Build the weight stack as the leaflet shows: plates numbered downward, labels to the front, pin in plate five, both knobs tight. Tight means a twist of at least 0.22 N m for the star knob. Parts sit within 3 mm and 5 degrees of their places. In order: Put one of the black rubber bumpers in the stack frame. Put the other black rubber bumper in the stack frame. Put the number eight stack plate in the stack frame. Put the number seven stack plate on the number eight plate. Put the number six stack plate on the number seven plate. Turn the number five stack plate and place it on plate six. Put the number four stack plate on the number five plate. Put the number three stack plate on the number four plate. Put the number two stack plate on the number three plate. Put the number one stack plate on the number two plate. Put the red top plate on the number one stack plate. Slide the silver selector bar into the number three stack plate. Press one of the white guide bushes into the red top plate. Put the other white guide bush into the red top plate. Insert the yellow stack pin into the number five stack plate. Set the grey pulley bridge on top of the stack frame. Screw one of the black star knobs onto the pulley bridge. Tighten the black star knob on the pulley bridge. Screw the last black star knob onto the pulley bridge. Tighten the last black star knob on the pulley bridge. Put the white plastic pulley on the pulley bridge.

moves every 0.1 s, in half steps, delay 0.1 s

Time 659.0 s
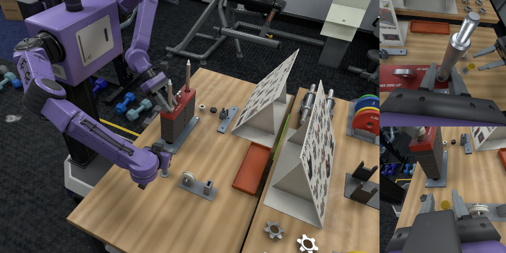C544 R489689419522556580596499473042e407623406 L493669454560567457442500419031e468582545

L503514501
hold
hold
L504514502502504503500
L505506501501508502500
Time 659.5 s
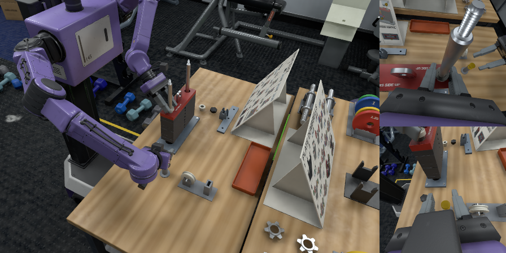C544 R489689418522556580596500473042e407623406 L493671454559568457441500419031e468582544

L503502501500514500500
L503502501499518498500
L503502501500516500500
hold
L504502502502496499500e502504499
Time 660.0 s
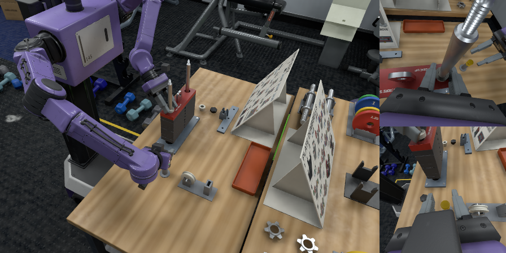C544 R489689418522556580596499473042e407623406 L493671454554568450433499426031e471583548

L504502502502486499500
L504502502502478499500
L505502504502476499500
L505500504502478499500
L504500502500480500500
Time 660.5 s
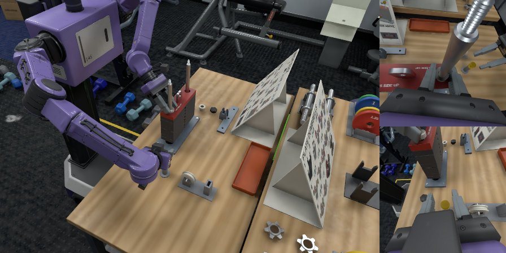C544 R489689418522556580596499473042e407623406 L493672454560568459443500418031e468583543

L504500502500490500500
L503500501499502498500
L503500501500510500500
L503500501500512500500
hold
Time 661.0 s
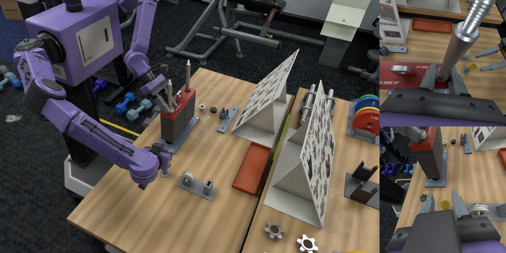C544 R489689418522556580596499473042e407623406 L493672454560568458443500418031e468583543

hold
hold
L504500502502500499517
hold
hold
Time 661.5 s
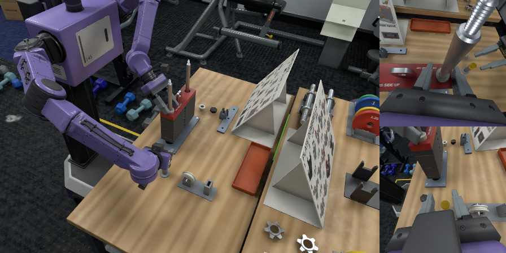C544 R489689418522556580596500473042e407623406 L494672455560568458442500419048e468583544

hold
hold
hold
hold
L498498501
L493492504
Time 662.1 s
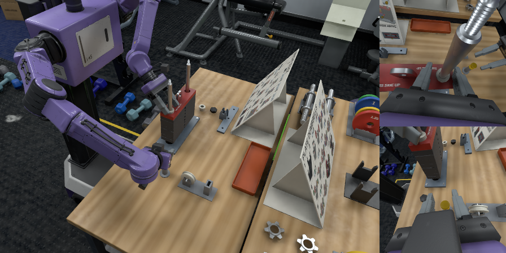C544 R489689418522556580596500473042e407623406 L494672455560568458442500419048e468583544

L484484509
L475478517e495482515
L460478527
L453478538
L455484551500496500500
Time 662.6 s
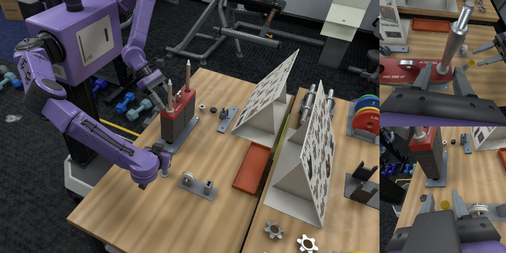C544 R489689418522556580596500473042e407623406 L488668458560568458442500419048e467579546

L468490562501490502500
L491498577500482504500e489474534
L514504589501474506500
L536510599501468506500
L548514604504466507500e505486545
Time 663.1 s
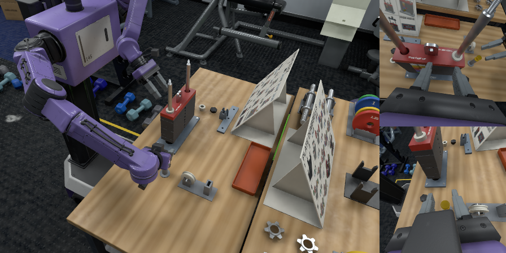C544 R489689418522556580596500473042e407623406 L486667476563570466454499411048e463571555

L553516605504466507500
L555518604504466507500
L559524600503470505500e518498543
L564530592502478503500
L570538582501486502500
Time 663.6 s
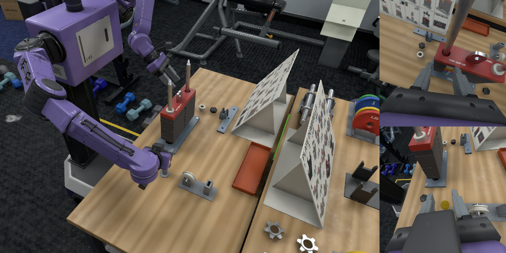C544 R489689418522556580596499473042e407623406 L498671498566573482475499403048e466570566

L574544573501494497500
L575550563e548530532
L572554553500502496500
L583574552503500498500
L516510504499500503500e500500500 B500500500
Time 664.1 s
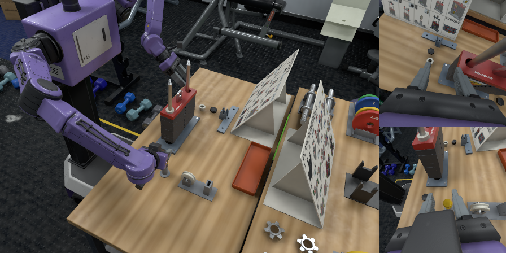C544 R485688417524555580596498473042e407623406 L507676507567569475470494405054e475575576

L518510503503496505500
L516508500505494504506
hold
hold
R484498488 L486490487
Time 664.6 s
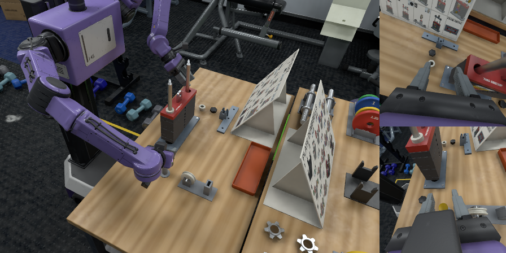C544 R490689419522557579596500474042e408623406 L510678509566571476472493404054e474574576

R497502495 L501498495502500499500
R506502503 L510502506500502500500
L510502510502504499500
R500500500 L502496512503504498500
L502492515505506497500
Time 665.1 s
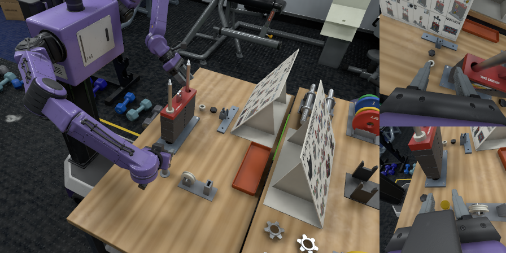C544 R489689418522556580596500473042e407623406 L510677508566571476470495405054e474574575

L506492519503506498500
R504500502 L511496524503506498500
L511496524503506498500
L506496519505506497500
L504494516505506497500
